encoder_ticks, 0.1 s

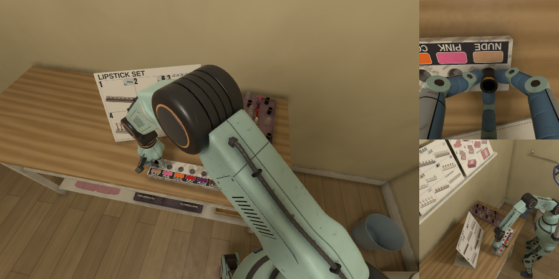R joints -43 51 84 -6 41 3, 411 398 48, 0 0 -100, 72 70 0, 16, tips 0 -17 146, 14 8 146, -13 7 146. Torso joints 305. Base. Head -3 56. Camera 41 207 746, 56 -3 -83, -5 -100 0
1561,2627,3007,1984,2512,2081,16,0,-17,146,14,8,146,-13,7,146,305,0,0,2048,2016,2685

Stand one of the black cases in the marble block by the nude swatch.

1560,2622,3009,1984,2514,2081,1,1,-6,141,2,-2,139,-6,3,143,305,0,0,2048,2016,2685
